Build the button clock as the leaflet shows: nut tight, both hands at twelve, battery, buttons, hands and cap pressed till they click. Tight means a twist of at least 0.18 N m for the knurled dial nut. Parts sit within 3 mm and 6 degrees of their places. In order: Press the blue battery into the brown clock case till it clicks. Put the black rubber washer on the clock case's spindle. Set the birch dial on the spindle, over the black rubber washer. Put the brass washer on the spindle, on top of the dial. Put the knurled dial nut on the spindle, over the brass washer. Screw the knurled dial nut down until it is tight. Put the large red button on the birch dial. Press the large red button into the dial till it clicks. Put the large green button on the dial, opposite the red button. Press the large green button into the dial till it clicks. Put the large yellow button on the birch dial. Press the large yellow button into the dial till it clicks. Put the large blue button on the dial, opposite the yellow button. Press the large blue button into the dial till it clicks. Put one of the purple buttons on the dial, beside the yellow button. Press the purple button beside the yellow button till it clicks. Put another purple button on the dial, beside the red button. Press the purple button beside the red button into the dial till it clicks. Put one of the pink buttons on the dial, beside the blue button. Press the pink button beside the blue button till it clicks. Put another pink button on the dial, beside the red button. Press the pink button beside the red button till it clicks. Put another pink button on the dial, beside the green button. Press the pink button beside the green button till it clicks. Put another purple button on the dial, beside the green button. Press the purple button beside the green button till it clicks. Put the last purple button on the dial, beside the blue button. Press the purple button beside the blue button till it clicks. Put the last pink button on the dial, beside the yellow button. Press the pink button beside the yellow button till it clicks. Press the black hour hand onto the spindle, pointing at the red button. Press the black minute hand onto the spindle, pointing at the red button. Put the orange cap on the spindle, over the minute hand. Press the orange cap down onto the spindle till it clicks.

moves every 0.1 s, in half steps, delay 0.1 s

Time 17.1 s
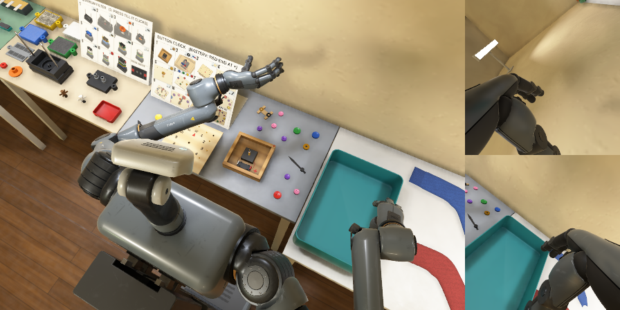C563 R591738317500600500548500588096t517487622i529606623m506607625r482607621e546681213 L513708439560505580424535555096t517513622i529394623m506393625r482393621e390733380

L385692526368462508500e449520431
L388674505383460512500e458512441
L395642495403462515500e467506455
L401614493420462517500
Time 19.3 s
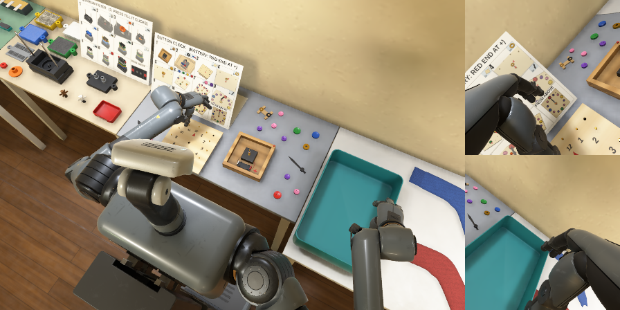C563 R591738317500600500548500588096t517487622i529606623m506607625r482607621e546681213 L453776439500600500430500428096t517513622i529394623m506393625r484420621e373736360

Lr502527456
hold
hold
R494516516500496500500t500501500i500499500m500499500r500499500e510526508 L477508500500496500500t500499500i500501500m500501500r500500494
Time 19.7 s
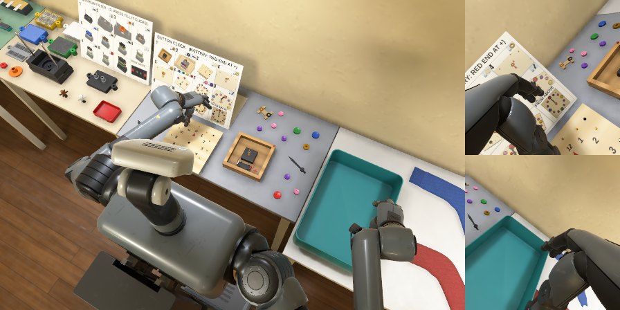C563 R591738317500600500548500588096t517487622i529606623m506607625r482607621e546681213 L453776439500600500430500428096t517513622i529394623m506393625r487460572e373736360

R487534537500494500500t500506502i499494501m500493500r501493500e523550517 L450520499500494500500t500494502i499506501m500507500
R478554559499492498500t500511502i499489501m500488500r501488500e538570533 L421532500500492500500t500488502i499511501m500512500
R469572579499488498500t500514501i499486501m500488500r501489500e555558550 L399540502500490500500t500486502i499514501m500512500
R465580588502486499500t500513500i499487500m500488500r501489500 L385546502500488500500t500489500i499513500m500512500
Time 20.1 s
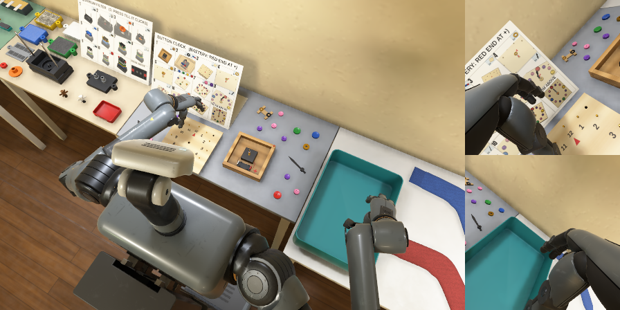C563 R588745324500600499544501590092t517492623i528600625m506601625r483600621e551691217 L443779439500600500433500426091t517507624i528400625m506399625r487460567e368735355

R466584590502486499500t500509499i499488500m500488500r501488500 L380548501500486500500t500491499i499512500m500512500
R468586589500486500500t500510500i499489500m500488500r501488500 L378548501500486500500t500492499i499511500m500512500
R469584587502486499500t500513500i499488500m500488500r501488500e540572581 L380548501500488500500t500488500i499512500m500512500
R471582586502486499500t500513500i499488500m500488500r501488500 L382548500500488500500t500488500i499512500m500512500
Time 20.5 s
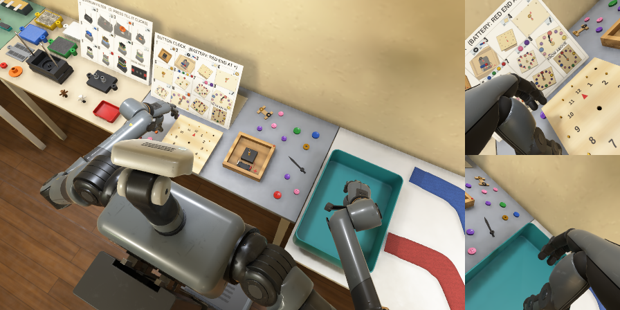C563 R580765347500600499533501594058t517509624i527582625m506584625r484584621e567702238 L414791439500600500442500419059t517493623i527418625m506416625r487460567e358729341

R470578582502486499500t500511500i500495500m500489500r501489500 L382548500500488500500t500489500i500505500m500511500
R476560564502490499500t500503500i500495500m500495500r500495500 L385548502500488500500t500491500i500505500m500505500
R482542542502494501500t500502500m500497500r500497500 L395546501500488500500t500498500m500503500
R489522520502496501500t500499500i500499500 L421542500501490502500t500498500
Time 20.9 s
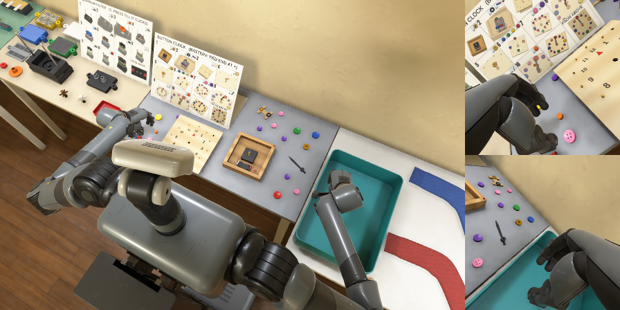C563 R574780363500600499525501597037t517520624i526573625m506572625r485573621e568717251 L389801439501600500449500414036t517480624i526427625m506427625r487460567e354725338

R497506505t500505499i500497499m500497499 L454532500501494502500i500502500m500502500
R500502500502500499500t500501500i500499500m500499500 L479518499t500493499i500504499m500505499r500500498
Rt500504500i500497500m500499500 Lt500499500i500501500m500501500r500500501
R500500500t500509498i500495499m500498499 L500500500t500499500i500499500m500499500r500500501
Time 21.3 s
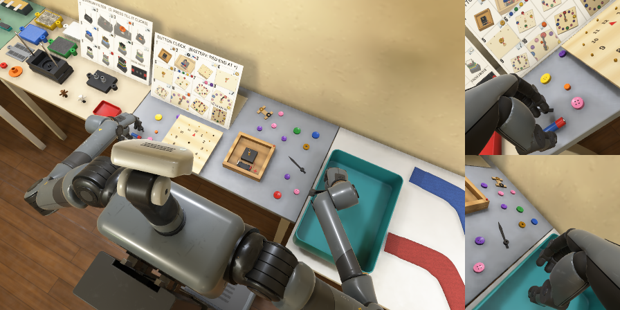C563 R573782364500600500524500597032t517522623i526570624m506571624r485572621e567719251 L379807439500600500452500412029t517477623i526431624m506431624r487460566e354725338

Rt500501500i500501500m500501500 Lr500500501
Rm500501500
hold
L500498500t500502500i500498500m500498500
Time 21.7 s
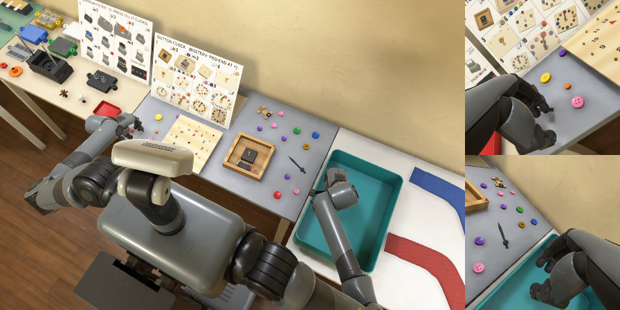C563 R573782364500600500524500597029t517525623i526570624m506571624r485572621e567719251 L379807439500600500452500412032t517477623i526429625m506429624r487460567e354725338

Rt500499500 L494488508
L486480516
L470488529
L459502540500498500500t500501500
